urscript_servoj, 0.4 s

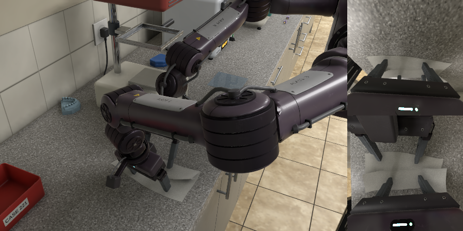R joints 89 -15 -114 59 -44 16 -98, 478 241 19, 0 43 -90, 100 0 0, 70. L joints 91 66 -110 92 -64 20 19, 462 309 16, -6 -37 -93, 99 -16 0, 95. Torso joints 795. Camera 144 852 647, 35 -74 -57, -90 -43 2
servoj([1.5505, -0.2680, -1.9829, 1.0266, -0.7626, 0.2731, -1.7062]) # right
rq_move(93) # right
servoj([1.5841, 1.1436, -1.9189, 1.6061, -1.1106, 0.3563, 0.3244]) # left
rq_move(34) # left
set_torso([0.795])

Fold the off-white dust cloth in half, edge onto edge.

servoj([1.5369, -0.2796, -1.9935, 1.0031, -0.7563, 0.2778, -1.7131]) # right
servoj([1.5732, 1.1434, -1.9247, 1.6026, -1.0978, 0.3520, 0.3181]) # left
rq_move(33) # left
